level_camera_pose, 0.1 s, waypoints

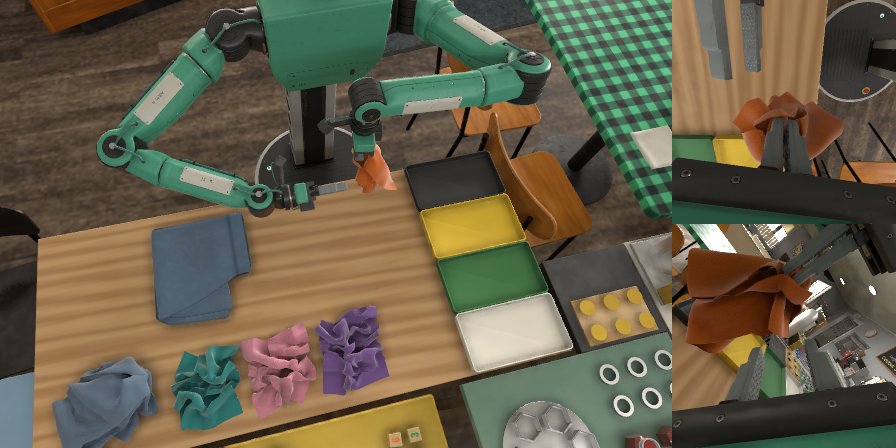R 47 1035 569, 98 1 22, 10 -91 -41, 44. L 92 980 634, 0 100 0, -6 0 100, 3. Base. Camera 1293, 3 91 41, 100 -3 0
R512759392598501522510409459044 L523745409500600500494500600003 B500500500

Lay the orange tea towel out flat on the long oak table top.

R523759394598502521511410458044 L523745409500600500493500600004
